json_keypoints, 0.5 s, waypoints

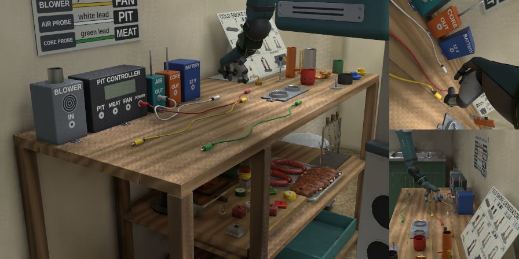R 643 -150 873, 15 -38 -91, 97 22 7, 14, tips 17 26 106, 17 68 108, 7 43 74. Base. Camera -511 832 1192, 78 -55 -30, -58 -81 -2
{"arm": {"points": [625.3, -103.6, 982.4, 626.9, -153.3, 871.9, 660.0, -145.8, 874.2], "thumb": [17.4, 26.3, 106.4], "index": [17.2, 67.5, 107.7], "middle": [6.6, 43.1, 74.0]}, "base": [0.0, 0.0, 0.000]}

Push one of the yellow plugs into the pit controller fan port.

{"arm": {"points": [616.1, -109.5, 967.5, 625.1, -174.9, 865.8, 657.3, -163.5, 867.1], "thumb": [17.4, 26.2, 106.4], "index": [16.6, 67.9, 107.8], "middle": [6.6, 43.1, 74.1]}}
